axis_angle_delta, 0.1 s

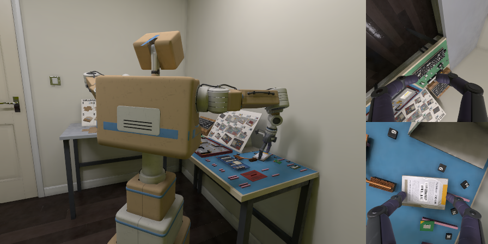R 440 -535 27, 15 12 -98, 87 -49 7, 83, tips 0 -52 146, 0 47 147. L 491 314 213, 62 -17 -77, 77 31 56, 32, tips 0 25 130, 0 -24 130. Base. Camera -660 -365 400, 93 31 -19, 32 -95 4

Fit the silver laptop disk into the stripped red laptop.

right position: -0.1 -0.4 -0.1; rotation: -0.06 -0.06 1.00 7.5; gripper: 6.8; thumb: 0.0 1.4 0.0; index: 0.0 -1.8 -0.1
left position: 0.0 0.0 0.0; gripper: 3.2; thumb: 0.0 0.0 0.0; index: 0.0 0.0 0.0
base: 0.0 0.0 0.0
